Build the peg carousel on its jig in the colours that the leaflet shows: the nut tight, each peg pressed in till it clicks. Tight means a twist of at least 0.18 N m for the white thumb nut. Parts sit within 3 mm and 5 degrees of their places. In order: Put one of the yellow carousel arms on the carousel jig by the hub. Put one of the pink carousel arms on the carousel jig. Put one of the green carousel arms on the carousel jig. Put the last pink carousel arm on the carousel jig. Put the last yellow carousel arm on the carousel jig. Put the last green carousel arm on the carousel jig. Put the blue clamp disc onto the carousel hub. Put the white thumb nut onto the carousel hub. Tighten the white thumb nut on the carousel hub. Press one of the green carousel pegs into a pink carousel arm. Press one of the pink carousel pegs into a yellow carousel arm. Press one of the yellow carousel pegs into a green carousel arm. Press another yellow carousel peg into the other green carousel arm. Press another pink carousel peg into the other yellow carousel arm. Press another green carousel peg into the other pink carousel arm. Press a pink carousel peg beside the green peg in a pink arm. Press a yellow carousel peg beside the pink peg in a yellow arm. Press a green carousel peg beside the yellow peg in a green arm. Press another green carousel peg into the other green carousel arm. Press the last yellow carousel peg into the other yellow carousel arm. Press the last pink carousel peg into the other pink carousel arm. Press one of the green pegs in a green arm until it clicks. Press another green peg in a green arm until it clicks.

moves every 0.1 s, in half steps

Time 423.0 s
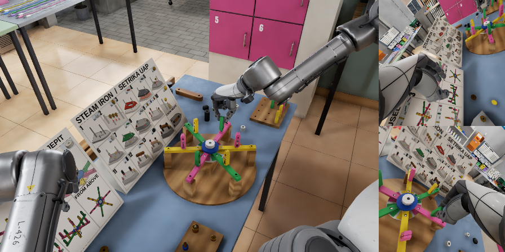C541 R524659446499600501413498550000t517538634i517560635m507549568r489547560e629574440 L428638351500600500507500400032t515473634i525425635m507425635r489456571e463591245

Rt503527489
Rt503527489
Rt503527488
Rt503527488
R501502498t503527489
R501504498t503527489
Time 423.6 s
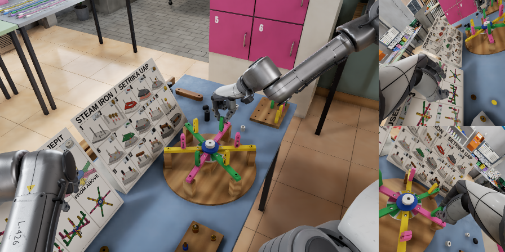C541 R524659446499600501413498550000t517539634i517560635m507549568r489547560e629574440 L428638351500600500507500400032t515473634i525425635m507425635r489456571e463591245

R501506498t503527489
R503508500t503527489
R503510500t503527489
R503512500t503527489
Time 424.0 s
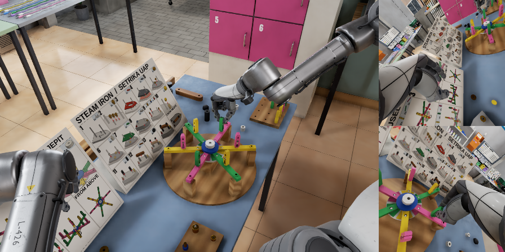C541 R524660446499600501413498550000t517539634i517560635m507549568r489547560e629575440 L428638351500600500507500400032t515473634i525425635m507425635r489456571e463591245

R503514500t503527489
R504516498t503527489
R503512497t503527489
Rt503527489
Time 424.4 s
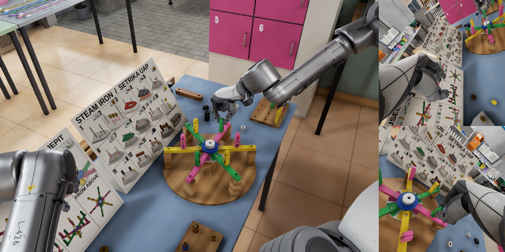C541 R524661446499600501413498550000t517539634i517560635m507549568r489547560e629576440 L428638351500600500507500400032t515473634i525425635m507425635r489456571e463591245

R503508500t503527489
R503502500t503527489
R503498500t503527489
R503494500t503527489
R504492498t503527489
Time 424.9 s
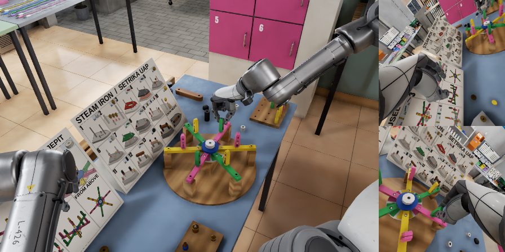C541 R524661446499600501413499550000t517538634i517560635m507549568r489547560e629575440 L427638351500600500507500400032t515473634i525425635m507425635r489456571e463591245

Rt503527488
Rt503527488
Rt503527489
R503496500t503527489
R503498500t501514496i502486495
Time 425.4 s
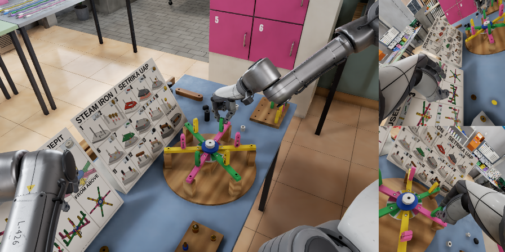C541 R524660446499600501413499550000t517538634i517560635m507549568r489547560e629575440 L427638351500600500507500400032t515473634i525425635m507425635r489456571e464591245

R503500500t500500499i500499500
Rt500499500i500501500
R501498498
Rt500500499i500501500
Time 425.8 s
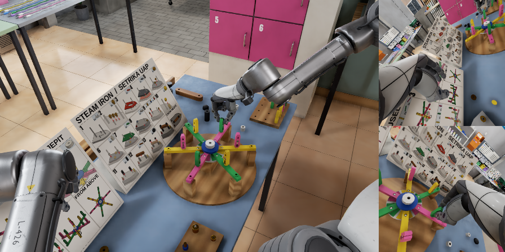C541 R524660446499600501413498550003t516536634i517562636m507549568r489547560e629575440 L428638351500600500507500400032t515473634i525425635m507425635r489456571e464591245

R501496498
R503492500t499496499i499505499m500500501r500500501
R504486498t499494500i499508499m500500502r500498505
R504480498t499495501i499506500m500499507e496482492
